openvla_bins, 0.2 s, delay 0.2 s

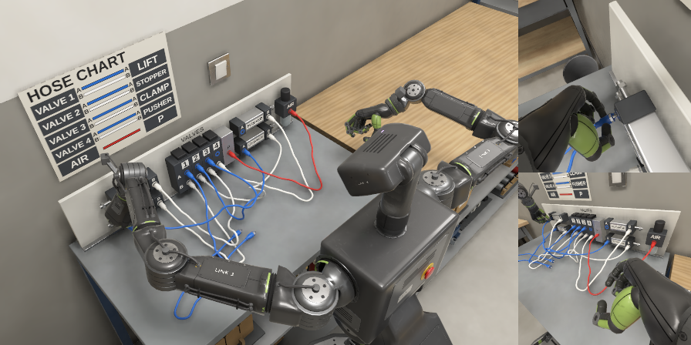R 311 -101 1468, -34 93 12, -84 -36 41, 15, tips 17 26 107, 17 68 108, 6 44 74, -10 41 66, -22 39 60. L -386 120 1371, 10 23 97, 67 -74 11, 3, tips 18 -33 106, 20 -57 108, 7 -46 62, -11 -44 56, -22 -42 51. Base. Camera 1147, -4 -71 -70

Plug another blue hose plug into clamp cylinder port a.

128 128 128 128 128 128 39 128 128 128 128 128 128 128 128 128 128 128 128 128 128 128 127 127 127 128 128 128 0 129 126 126 128 130 126 128 128 128 128 128 128 128 128 128 128 128 128
